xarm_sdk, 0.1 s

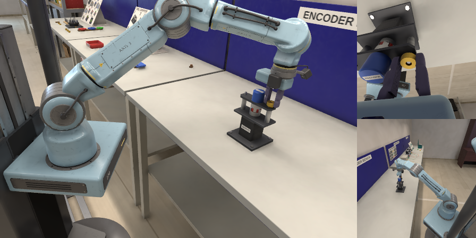R 688 74 168, -1 0 -100, 61 -79 0, 24. Base. Camera 424 -626 497, -4 86 -50, 100 6 3
arm.set_servo_cartesian([688.5, 73.5, 168.0, -180.0, 0.4, 37.8])
arm.set_gripper_position(287)
base.move(0.0, 0.0, 0.0)

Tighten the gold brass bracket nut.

arm.set_servo_cartesian([682.9, 70.5, 167.0, -180.5, 0.2, 10.8])
arm.set_gripper_position(0)
